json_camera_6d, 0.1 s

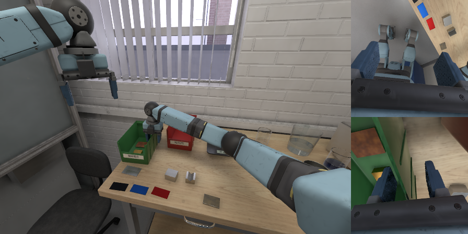R -118 118 762, -2 90 43, 99 9 -14, 50. L -221 -56 378, 0 90 43, 85 -23 48, 94. Camera 1421, 0 -90 -43
{"right": {"position": [-0.118, 0.118, 0.762], "rotation": [0.162, -0.427, 0.890, 0.987, 0.086, -0.139], "gripper": 0.050}, "left": {"position": [-0.221, -0.056, 0.378], "rotation": [-0.535, -0.362, 0.763, 0.845, -0.229, 0.483], "gripper": 0.094}}

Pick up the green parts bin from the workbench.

{"right": {"position": [-0.118, 0.129, 0.768], "rotation": [0.162, -0.427, 0.890, 0.987, 0.087, -0.138], "gripper": 0.050}, "left": {"position": [-0.221, -0.056, 0.378], "rotation": [-0.535, -0.362, 0.763, 0.845, -0.229, 0.483], "gripper": 0.094}}
